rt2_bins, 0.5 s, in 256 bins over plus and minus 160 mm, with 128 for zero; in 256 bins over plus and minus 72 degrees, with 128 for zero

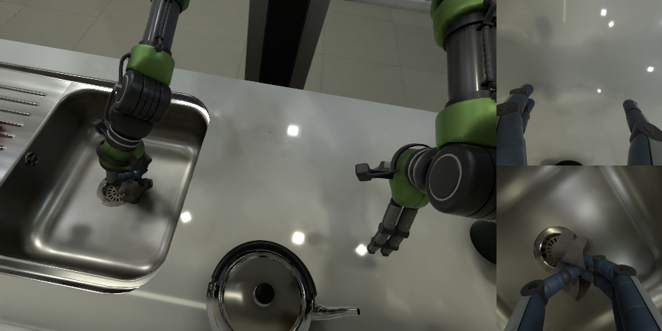R 559 -290 814, -9 -15 -98, -87 50 0, 0, tips 0 -4 140, 12 8 144, -12 8 145. L 600 221 944, 0 0 -100, -100 0 0, 126, tips 0 75 145, 12 -74 147, -12 -74 147. Camera 849 -5 1410, -53 -3 -85, -17 98 6

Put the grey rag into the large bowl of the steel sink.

0 128 128 136 128 128 128 194 128 104 136 128 149 134 128 150 133 128 128 128 128 128 128 0 128 128 128 128 128 128 128 128 128
